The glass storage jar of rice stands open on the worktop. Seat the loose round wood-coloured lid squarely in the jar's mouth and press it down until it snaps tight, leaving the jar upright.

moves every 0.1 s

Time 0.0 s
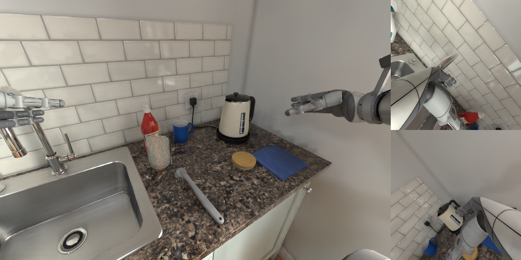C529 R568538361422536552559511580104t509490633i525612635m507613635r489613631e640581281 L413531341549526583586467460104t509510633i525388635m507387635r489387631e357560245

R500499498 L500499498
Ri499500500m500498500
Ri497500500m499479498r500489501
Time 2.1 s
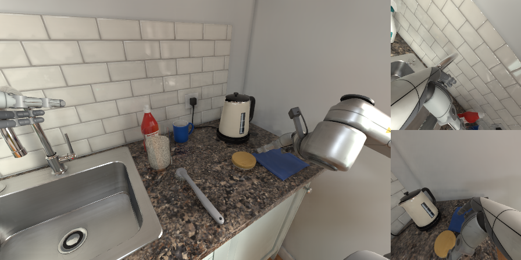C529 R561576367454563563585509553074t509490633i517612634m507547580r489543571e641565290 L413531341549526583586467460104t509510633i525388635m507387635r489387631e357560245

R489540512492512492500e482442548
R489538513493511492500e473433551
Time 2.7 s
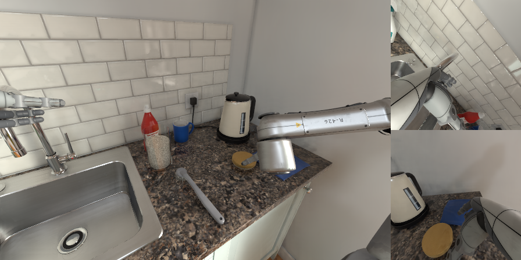C529 R558595374474574562593503536074t509490633i517612634m507547580r489543571e624527315 L413531341549526583586467460104t509510633i525388635m507387635r489387631e358560245

Re494490503
hold
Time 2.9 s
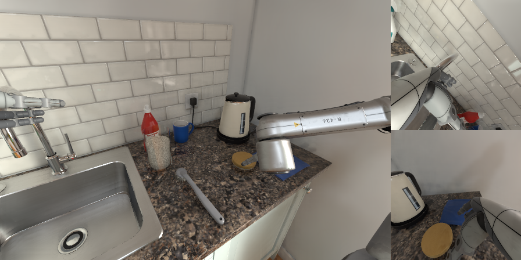C529 R558595374474574562593503536074t509490633i517612634m507547580r489543571e623526316 L413531341549526583586467460104t509510633i525388635m507387635r489387631e357560245

hold
hold
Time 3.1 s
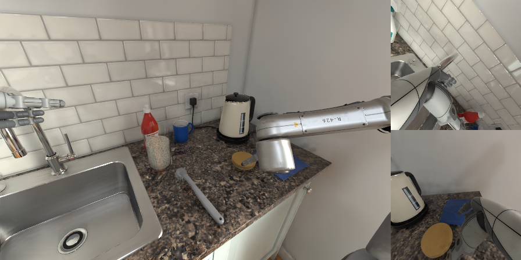C529 R558595374474574562593503536074t509490633i517612634m507547580r489543571e622526316 L413531341549526583586467460104t509510633i525388635m507387635r489387631e357560245

hold
hold
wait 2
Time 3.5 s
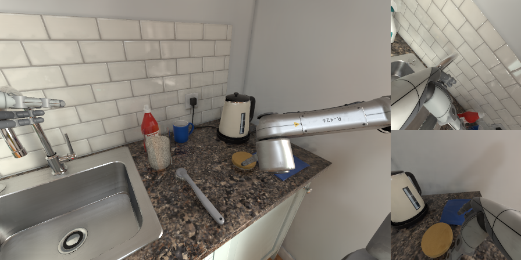C529 R558595374474574561593503536074t509490633i517612634m507547580r489543571e623526316 L413531341549526583586467460104t509510633i525388635m507387635r489387631e357560245

hold
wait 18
R497507505
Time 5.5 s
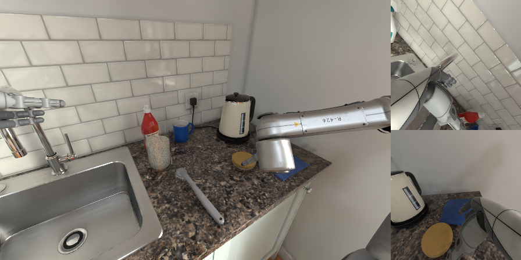C529 R558595374474574561593503536074t509490633i517612634m507547580r489543571e623526315 L413531341549526583586467460104t509510633i525388635m507387635r489387631e357560245

R495516512
R492522516
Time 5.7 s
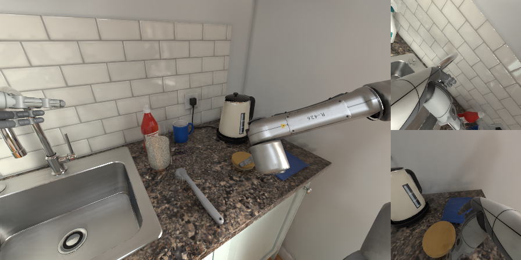C529 R556600378474574562593503536074t509490633i517612634m507547580r489543571e614516320 L413531341549526583586467460104t509510633i525388635m507387635r489387631e357560245

R490523518 L498500499
R491517518
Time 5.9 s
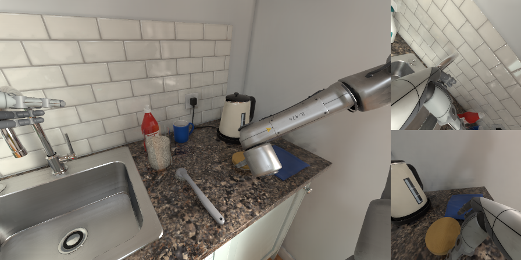C529 R554605382474574562593503536074t509490633i517612634m507547580r489543571e603510325 L413531341549526583586467460104t509510633i525388635m507387635r489387631e358560245

R492510516
R494504514
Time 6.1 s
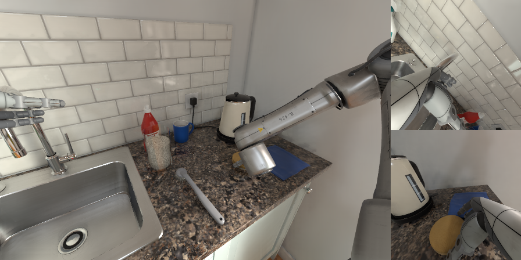C529 R553607385474574562593503536074t509490633i517612634m507547580r489543571e597508329 L413531341549526583586467460104t509510633i525388635m507387635r489387631e358560245

R494500512
R496499507
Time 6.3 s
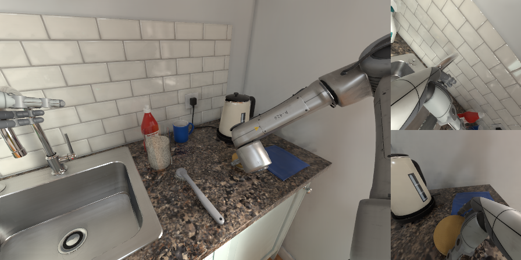C529 R551607388474574562593503536074t509490633i517612634m507547580r489543571e594508330 L413531341549526583586467460104t509510633i525388635m507387635r489387631e357560245

hold
hold
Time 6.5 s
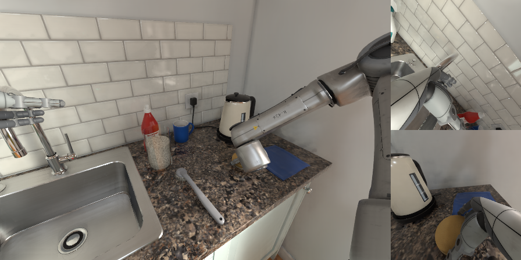C529 R551607389474574561593503536074t509490633i517612634m507547580r489543571e594508330 L413531341549526583586467460104t509510633i525388635m507387635r489387631e358560245

hold
hold
hold
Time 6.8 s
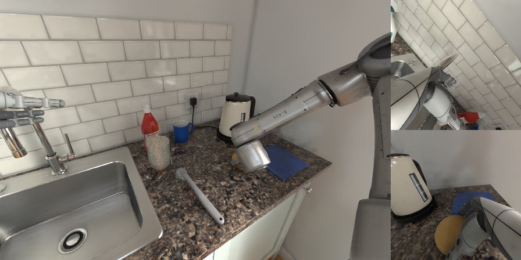C529 R551607388474574561593503536074t509490633i517612634m507547580r489543571e594508330 L413531341549526583586467460104t509510633i525388635m507387635r489387631e357560245

R501498498
hold
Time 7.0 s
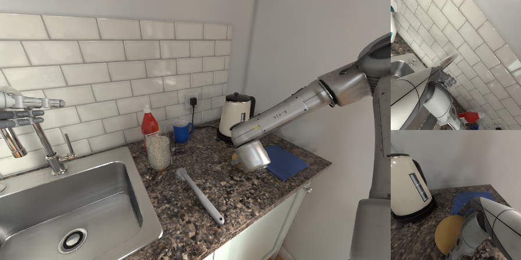C529 R551607388474574561593503536074t509490633i517612634m507547580r489543571e594508330 L413531341549526583586467460104t509510633i525388635m507387635r489387631e358560245

R500498498
hold
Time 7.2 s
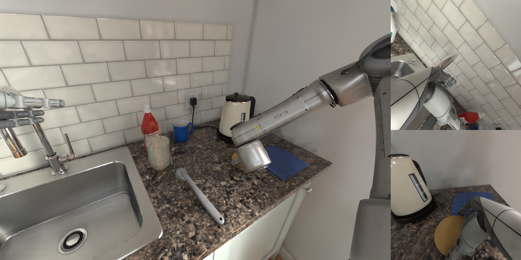C529 R551607388474574561593503536074t509490633i517612634m507547580r489543571e594508330 L413531341549526583586467460104t509510633i525388635m507387635r489387631e357560245

hold
hold
Rt500503501i499495502
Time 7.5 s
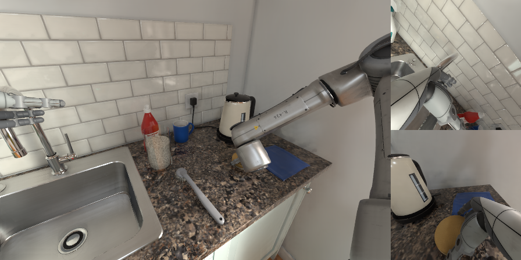C529 R551607388474574561593503536074t509490633i517612634m507547580r489543571e594508330 L413531341549526583586467460104t509510633i525388635m507387635r489387631e358560245

Rt501506501i499490502
Rt501506500
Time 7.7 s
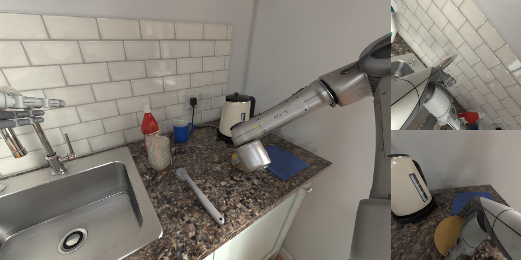C529 R551607388474574561593503536067t509493634i516606636m507547580r489543571e594508330 L413531341549526583586467460104t509510633i525388635m507387635r489387631e357560245

Rt501504500i501500500
Rt500510502i501492502m500500499r500500499
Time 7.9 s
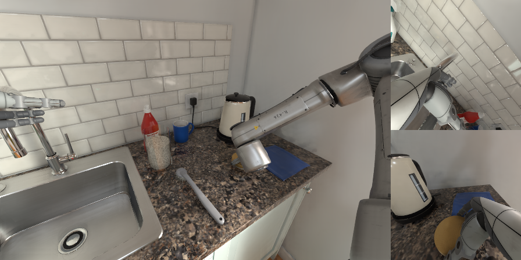C529 R551607388474574561593503536066t509494633i516606635m507547580r489543571e594508330 L413531341549526583586467460104t509510633i525388635m507387635r489387631e357560245

Rt500524504i501476503m500500496r500500497
Rt501537502i502461501
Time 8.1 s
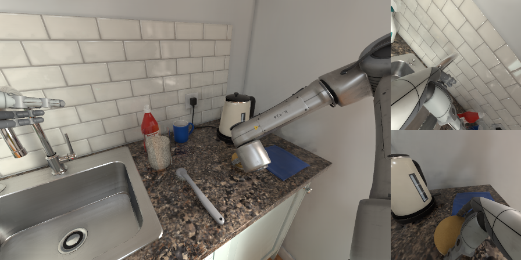C529 R551607388474574561593503536064t510496635i517604636m507547578r489543569e594508330 L413531341549526583586467460104t509510633i525388635m507387635r489387631e357560245

Rt501538501m500500497r500500497
R500498499t501538501i501463500m500500497r500500497
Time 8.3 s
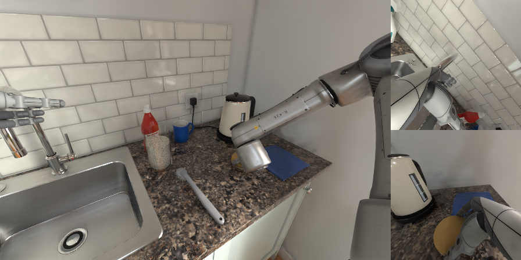C529 R551607388474574561593503536063t510496635i517604636m507547576r489543568e594508330 L413531341549526583586467460104t509510633i525388635m507387635r489387631e357560245

R498487499t501538501m500500497r500500497
R495473498t501538501m500500497r500501497e514498489
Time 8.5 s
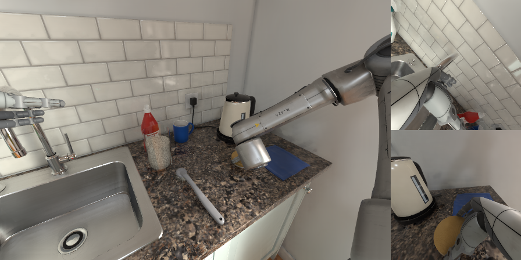C529 R551604388474575561593503536063t510496635i517604636m507547574r489543566e595507329 L413531341549526583586467460104t509510633i525388635m507387635r489387631e358560245

R484464498501496500500t501538501m500500497r500501497e512494488
R471462499501492500500t501538500m500500497r500501497
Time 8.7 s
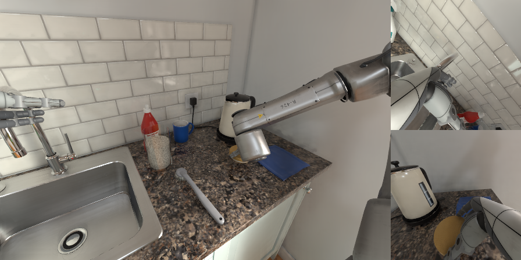C529 R546596388471574561592503539063t510496635i516604636m507547572r489544564e599507326 L413531341549526583586467460104t509510633i525388635m507387635r489387631e357560245

R461464499500489500500t501538500m500500497r500501497
R455469499500488500500t501538501m500500497
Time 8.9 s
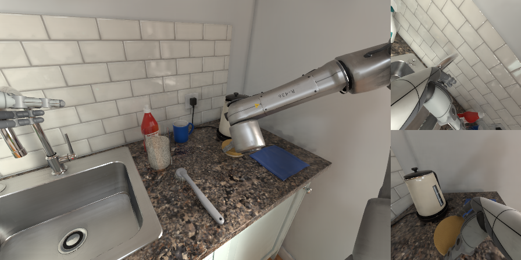C529 R537589388467574558588503547063t510497635i516604636m507547570r489545562e597503325 L413531341549526583586467460104t509510633i525388635m507387635r489387631e357560245

R453471500500488500500t501538501m500501497r500501498
R454472499500488500500t501538501r500501499
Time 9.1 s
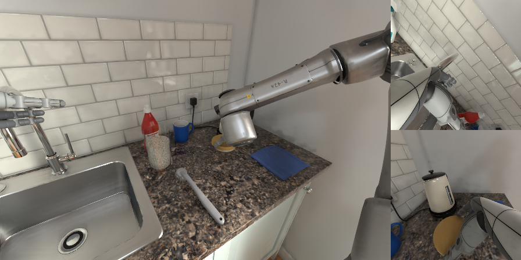C529 R527583388462575555584503554063t510497635i516604636m507548568r489546561e593499325 L413531341549526583586467460104t509510633i525388635m507387635r489387631e358560245

R454471498500487500500t501537500i502463500r500501499e483490501
R454471498501487501500t501537500e487496503
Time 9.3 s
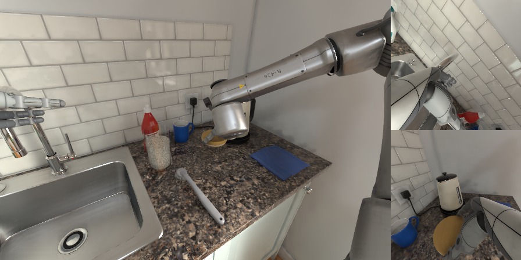C529 R517577388458575551579502562063t510497635i517604636m507548568r489546560e589496324 L413531341549526583586467460104t509510633i525388635m507387635r489387631e358560245

R455471499500488501500t501537500e485496504
R454471500500488501500t501537500e485498506
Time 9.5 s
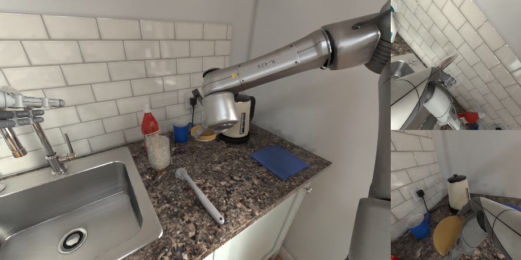C529 R507571388453575547573503568063t510497635i517604636m507548568r489546560e586495325 L413531341549526583586467460104t509510633i525388635m507387635r489387631e357560245

R455472500500488501500t501537500e484498506
R458474499501488501500t501537500e483496504
